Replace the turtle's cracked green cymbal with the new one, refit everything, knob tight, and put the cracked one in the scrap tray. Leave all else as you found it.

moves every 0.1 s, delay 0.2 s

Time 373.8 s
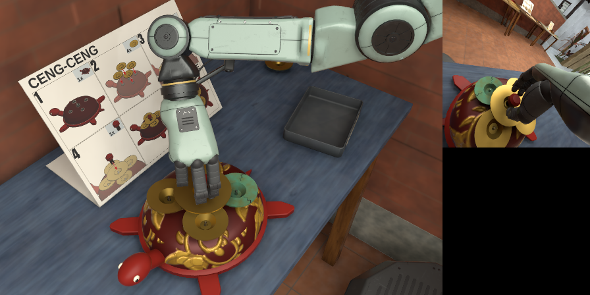C545 R489653381501600498521498402043t519525649i531587650m508587650r486549578e562582399

R501500500500523500500
R500501500500527500500
R500501500500532500500
R501501500500535500500
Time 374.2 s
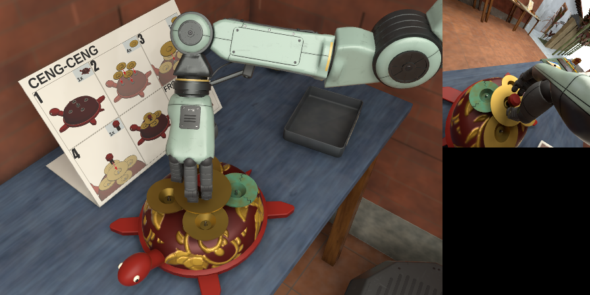C545 R489652381500600499489499401043t519525649i531587650m508587650r486549579e572595399

R501500500500535501500
R500500500500536501500
R500501499500536500500
R500501499500535500500
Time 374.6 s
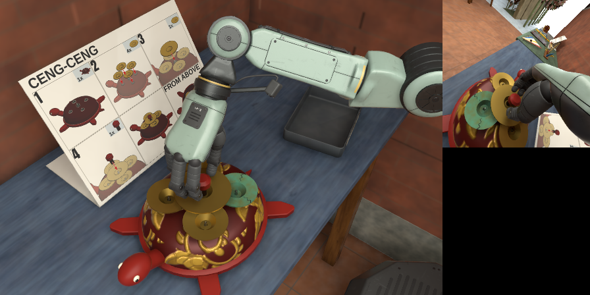C545 R489653382500600499442499419043t519525649i531587650m508587650r486549579e587608397

R500500500501533501500
R500500500501533501500
R500500499501533500500
R500501499501533500500
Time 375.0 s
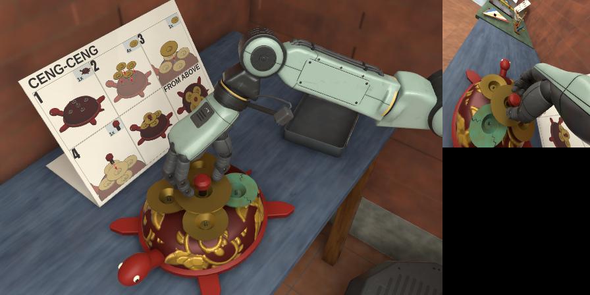C545 R489653382499600499408498460043t519525649i531587650m508587650r486549579e598615392

R499500500501533500500
R500501500501533500500
R500500499501532500500
R500500499501532500500
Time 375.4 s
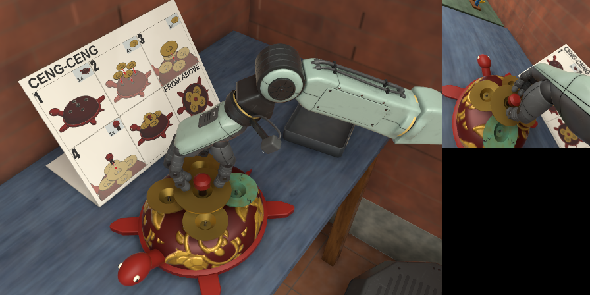C545 R489653382498600499400499510043t519525649i531587650m508587650r486549579e603618386

R499501500501534499500
R499501500501536499500
R499500499501535499500t500502500i500498500m500498500
R500500499501527499500t500506500i500494500m500495500
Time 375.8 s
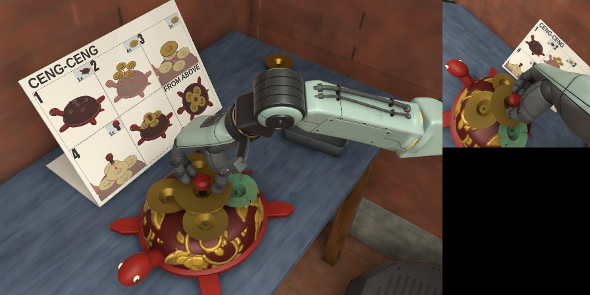C545 R490653382498600500418499557043t519525649i531587650m508587650r486549579e600616381

R500500500501517499500t500509500i500491500m500491500
R501500500501508499500t500511500i500489500m500490500
Rt500499500i500494500m500495500
R500500500t500501500i500499500m500499500
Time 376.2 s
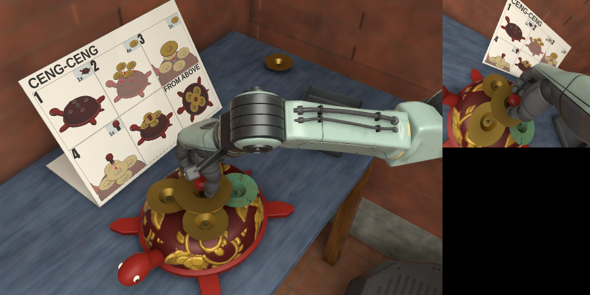C545 R489653381498600501447498585033t519530649i531582650m508582650r486549579e592611376

Rt501513497i499494498m500495498r500500499
Rt502526492i498489496m500490495r500500496
R500500500500497500500t503534488i498484494m499485493
R500500500500484500500t503532489r500500496
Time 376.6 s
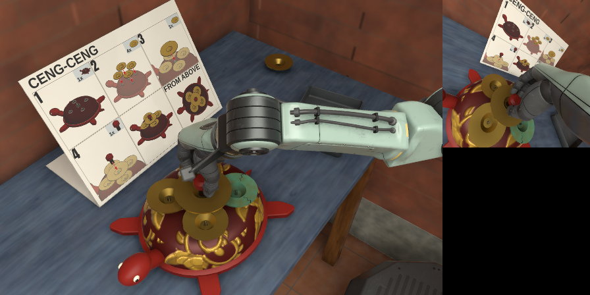C545 R490653381499600501449498586028t519531649i531577650m508578650r486549579e591611375

R500500501500470500500t503532489i497484495m499485494r500500497
R500500501500465500500r500500497
R500500501500465500500r500501497
R500500501499466500500
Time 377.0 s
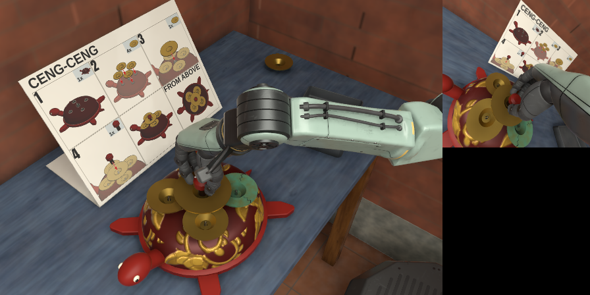C545 R490653381499600501430498572024t519534649i532576650m507578649r486549574e596614378

R500500501499467501500r500501497
R500500501500467501500
R500500501500467500500r500501497
R500500501499467500500
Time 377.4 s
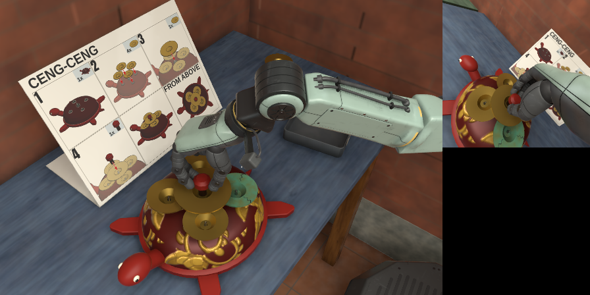C545 R490653381499600500404499528024t520533649i531576650m507577649r486550571e602618384

R499500501499467500500
R499500501499467500500r500501499
R500500501499467500500
R499500501500466500500
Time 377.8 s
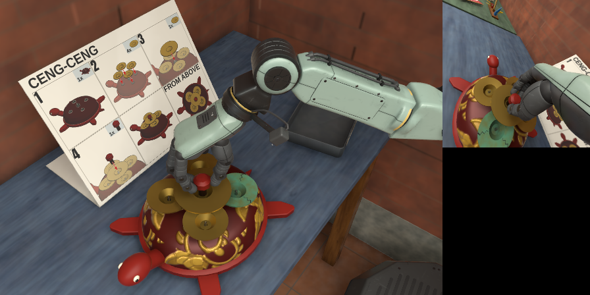C545 R489653381499600500402499478024t520534649i531576650m507577649r486551568e601617389

R499500500500464500500
R499500501499464500500
R499500501499464499500
R499499500500464499500t501532489
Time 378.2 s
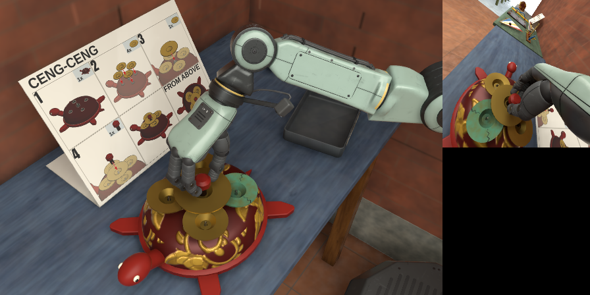C545 R489653382499600500426499433024t520534649i531576650m507577649r486551568e592612394

R499499500500464499500
R499499500499467500500
R500499500499473500500
R499499500500477499500
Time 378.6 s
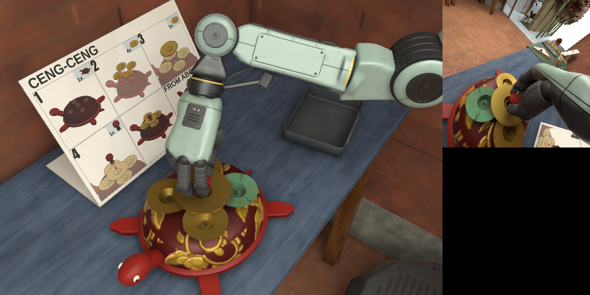C545 R489653382500600499472499404024t520534649i531577650m507577649r486551568e578601398

R499500500500478499500
R500500500500478500500
R500499499500485500500
R500497499500496500500
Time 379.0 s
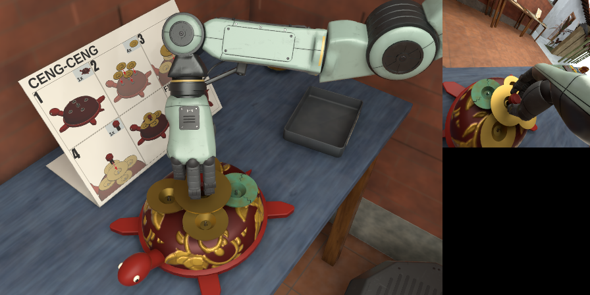C545 R489653381500600498509498400024t520534649i531577650m507577649r486551568e566588399

R500496500500502500500
R500496500t501531489
R500497499
hold
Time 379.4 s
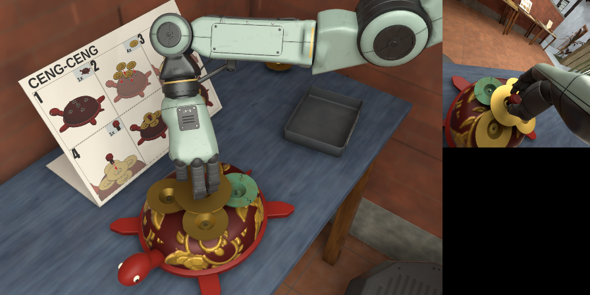C545 R489652381500600498520498402024t520534649i531577650m507577650r486551568e562583399

hold
R500491500
R500483500500501500500
R504481503500505500500
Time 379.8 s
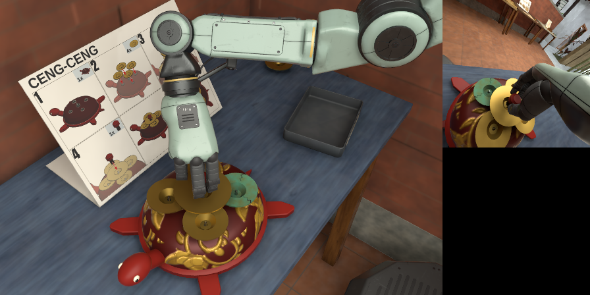C545 R489651381501600498520498402024t519534649i531576650m507577650r486551568e563583399

R509484506500510500500
R515489510500513499500
R519495513500516499500
R522499514500517500500i499490497m500481493
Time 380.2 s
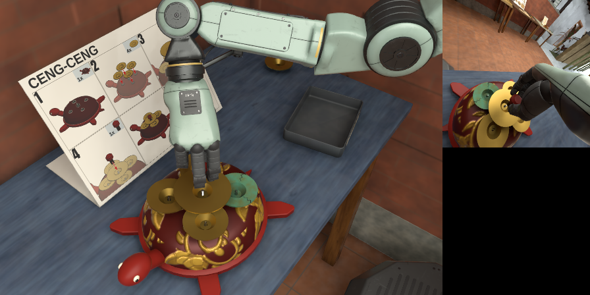C545 R490644382500600498512498401023t518534649i530574649m507579650r486551568e567589400

R523500514500517500500
R526502517500520499500
R530506520500524499500
R534509523500527499500
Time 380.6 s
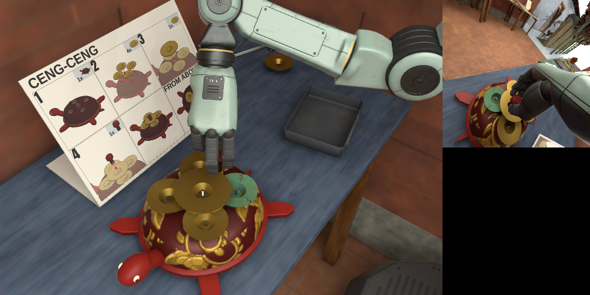C545 R499642388499600499488499401023t518535648i531572649m508580651r486551568e581603402

R537512524500529500500
R538515524500531500500
R538520525500533499500
R538526525500534499500
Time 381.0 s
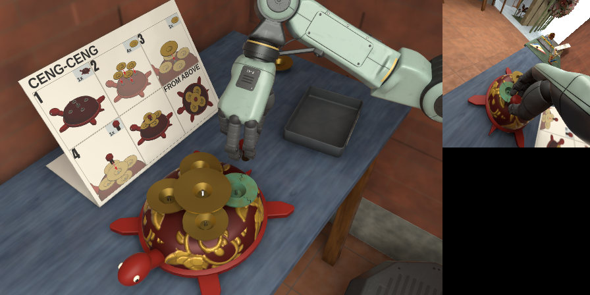C545 R513645398499600499450498413023t518535648i531572649m508580651r486551568e602616402

R534534523500534500500
R528541519500534500500
R519543512501531500500
R511541506502526500500
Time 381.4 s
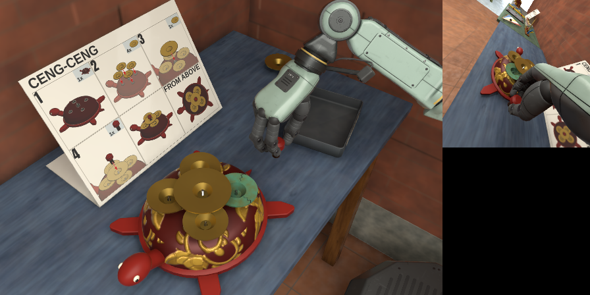C545 R529656409499600498414498449023t518535648i531572649m508580651r486551568e628625396

R504531502501515500500t503530489m500480491
R501521501501505500500t503525492i498492497m500484493
R500511500t501510498i499497499m500494498
Rt499500500i500501500m499500500
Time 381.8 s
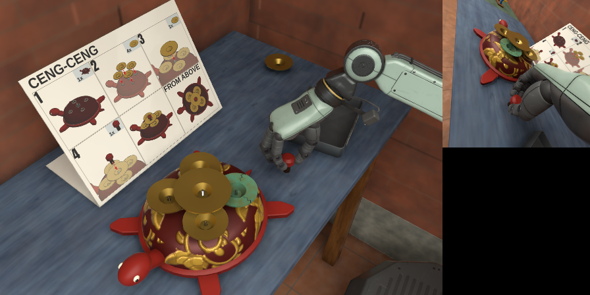C545 R535672412499600499401498484023t518535648i531572649m508580651r486551568e643627389

Rt499500500m499501500
R500502500t500500499i500501500
Rt500500499i500501500m500501500
Rt500498500i500503500m500502500
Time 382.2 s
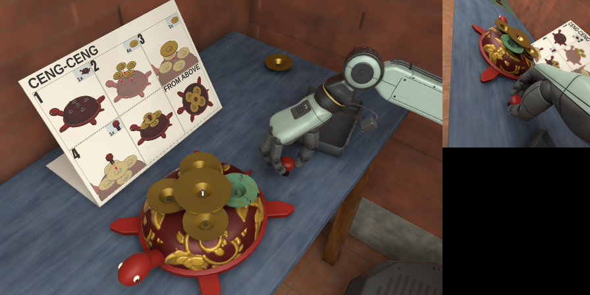C545 R535675413498600500401498485026t518533649i531573649m508581651r486551568e643627389

Rt500494500i500508500m500506500r500499503
Rt501490500i500512500m500508499r500499506
Rt501492500i500511500r500499506
Rt501496500m501502499r500499507
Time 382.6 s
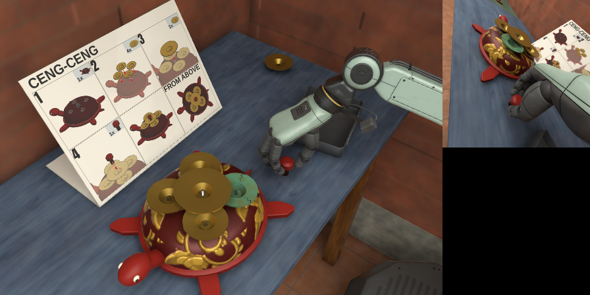C545 R535675413499600500401498485031t518531648i531577649m508584651r486551568e643627389

Ri500503501r500499506
Rr500498505
Rm500499500
hold
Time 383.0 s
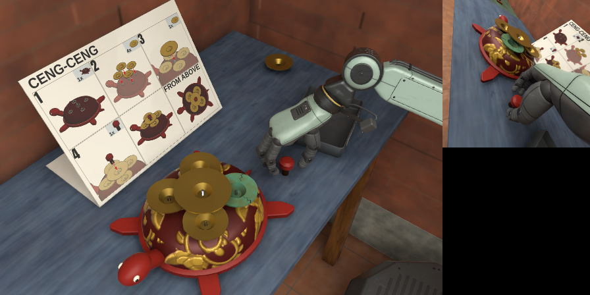C545 R535675413499600500401498485047t519523648i531588649m508590650r486549577e643627389

hold
R500489500
R500477500t501498500i500502499m500502500
R498470499t500495500i500506499m500505500
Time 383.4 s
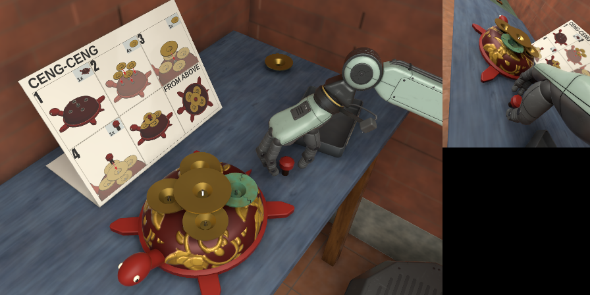C545 R535675413499600500401499485047t519523648i531588650m508589650r486548579e643627389

R495467496t500492500i500509500m500509500
R487466491t500490500i500511500m500511500
R479467486t500489500i500511500m500511500
R472473481499500500500t500488500i500511500m500511500
